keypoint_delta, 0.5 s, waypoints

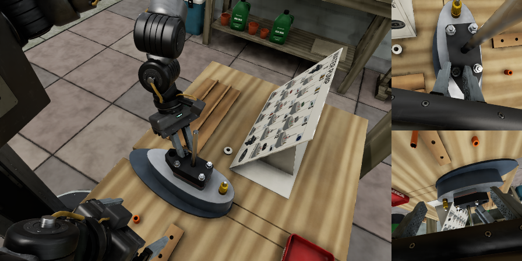R -85 477 157, 35 81 47, -80 0 60, 110. L 0 522 362, 29 90 -33, -75 0 -66, 22. Base. Camera 1468, 4 77 63, 100 -5 0

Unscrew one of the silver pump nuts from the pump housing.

R500500500 L530501512429499499450499451 B500500500
